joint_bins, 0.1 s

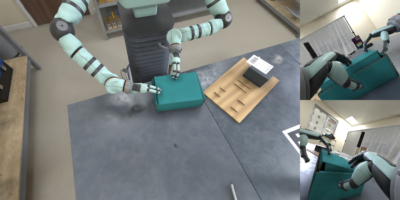R joints 72 51 -98 79 31 39 52, 538 -69 839, -3 74 -67, 61 55 57, 54, tips 13 5 104, 18 74 105, 3 69 105. L joints 44 39 -72 120 -1 -88 126, 470 39 842, 54 -28 -80, -84 -4 -55, 60, tips 13 -3 105, 18 -75 105, 4 -77 105. Torso joints 227. Base. Camera 928 -170 1483, -47 9 -88, 22 97 -2

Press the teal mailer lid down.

128 128 128 128 128 128 128 166 128 128 128 128 128 128 128 129 128 127 128 127 126 126 129 129 188 128 128 128 128 128 128 128 128 128 128 128 128 128
